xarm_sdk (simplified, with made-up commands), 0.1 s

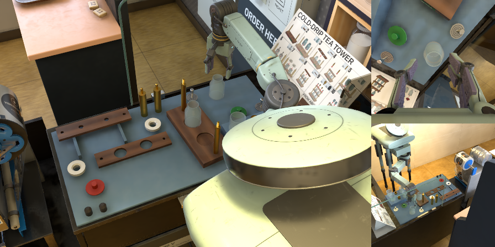R 779 -323 137, 0 0 -100, 89 46 0, 64. Base. Camera -127 382 1111, 57 -35 -74, -53 -85 0
arm.set_servo_cartesian([779.1, -322.6, 137.4, -179.9, -0.3, 117.2])
arm.set_gripper_position(456)
base.move(0.0, 0.0, 0.0)

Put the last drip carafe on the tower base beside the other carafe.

arm.set_servo_cartesian([781.0, -321.5, 134.4, -180.2, 0.2, 117.3])
base.move(-0.2, 0.0, 0.0)
